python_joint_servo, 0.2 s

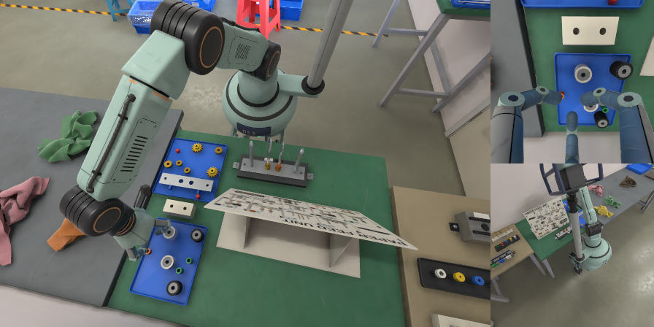R joints 20 35 73 4 62 -82, 542 -198 852, -1 0 -100, 49 87 0, 29, tips 0 -25 133, 18 11 133, -19 11 133. Torso joints 155. Base. Camera 611 95 1484, -47 -11 -88, -19 98 -3
arm.servo_j([0.347, 0.609, 1.276, 0.076, 1.085, -1.433])
arm.gripper.move(0.029)
arm.move_thumb(0.000, -0.025, 0.133)
arm.move_index(0.018, 0.011, 0.133)
arm.move_middle(-0.019, 0.011, 0.133)
torso.move(0.155)
base.move(0.000, 0.000, 0.000)

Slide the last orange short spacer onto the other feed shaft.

arm.servo_j([0.361, 0.724, 1.113, 0.076, 1.120, -1.442])
arm.gripper.move(0.026)
arm.move_thumb(0.000, -0.021, 0.132)
arm.move_index(0.017, 0.010, 0.132)
arm.move_middle(-0.017, 0.010, 0.132)
